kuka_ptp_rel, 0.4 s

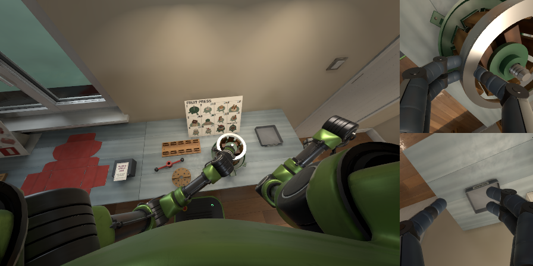R joints 54 13 117 -25 -95 -135, 336 -631 314, 16 -5 -99, 27 96 0, 55, tips 0 -37 146, 12 35 147, -12 36 147. L joints -62 1 106 -26 -59 -149, 366 -192 197, 21 -14 -97, 80 -55 25, 11, tips 0 14 145, 12 -14 146, -12 -14 146. Torso joints 740. Base. Head -6 59. Camera 100 -10 950, 51 -5 -86, -10 -99 0

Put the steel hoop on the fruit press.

R: GRIP(55.1)
L: PTP_REL {A1 0.08, A2 -0.63, A3 -0.77, A4 -0.03, A5 2.00, A6 1.39}
L: GRIP(0.0)
